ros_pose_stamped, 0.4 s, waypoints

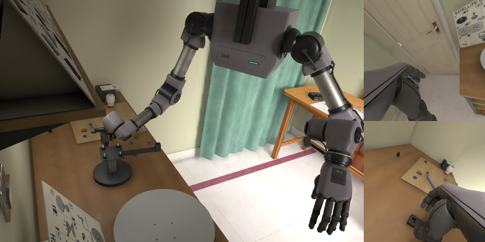R 365 -488 55, 5 -4 -100, -60 -80 0, 43, tips 15 18 124, 23 76 125, 5 76 125, -11 40 66, -27 38 59. L 461 420 306, 0 0 -100, -98 -20 0, 96, tips 15 12 123, 26 -105 124, 5 -106 125, -16 -106 122, -40 -102 103. Base. Camera 1124 346 857, -75 -42 -50, -53 84 9
right_pose: {position: {x: 0.3655, y: -0.4880, z: 0.0551}, orientation: {x: 0.948, y: -0.317, z: 0.032, w: 0.012}}
right_gripper: {position: 0.0434}
right_thumb: {thumb_x: 0.0152, thumb_y: 0.0177, thumb_z: 0.1243}
right_index: {index_x: 0.0231, index_y: 0.0760, index_z: 0.1253}
right_middle: {middle_x: 0.0050, middle_y: 0.0762, middle_z: 0.1254}
right_ring: {ring_x: -0.0113, ring_y: 0.0400, ring_z: 0.0656}
right_little: {little_x: -0.0271, little_y: 0.0377, little_z: 0.0591}
left_pose: {position: {x: 0.4607, y: 0.4198, z: 0.3057}, orientation: {x: -0.774, y: 0.633, z: 0.002, w: 0.001}}
left_gripper: {position: 0.0960}
left_thumb: {thumb_x: 0.0150, thumb_y: 0.0120, thumb_z: 0.1231}
left_index: {index_x: 0.0259, index_y: -0.1054, index_z: 0.1244}
left_middle: {middle_x: 0.0050, middle_y: -0.1062, middle_z: 0.1253}
left_ring: {ring_x: -0.0161, ring_y: -0.1064, ring_z: 0.1217}
left_little: {little_x: -0.0397, little_y: -0.1020, little_z: 0.1032}
base: {forward: 0.0000, left: 0.0000, turn_left: 0.000}

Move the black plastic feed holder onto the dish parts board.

right_pose: {position: {x: 0.3693, y: -0.4913, z: 0.0147}, orientation: {x: 0.946, y: -0.321, z: 0.033, w: 0.009}}
right_gripper: {position: 0.0438}
right_thumb: {thumb_x: 0.0152, thumb_y: 0.0171, thumb_z: 0.1243}
right_index: {index_x: 0.0232, index_y: 0.0757, index_z: 0.1253}
right_middle: {middle_x: 0.0050, middle_y: 0.0764, middle_z: 0.1254}
right_ring: {ring_x: -0.0114, ring_y: 0.0400, ring_z: 0.0657}
right_little: {little_x: -0.0271, little_y: 0.0377, little_z: 0.0592}
left_pose: {position: {x: 0.4606, y: 0.4198, z: 0.3057}, orientation: {x: -0.774, y: 0.633, z: 0.002, w: 0.001}}
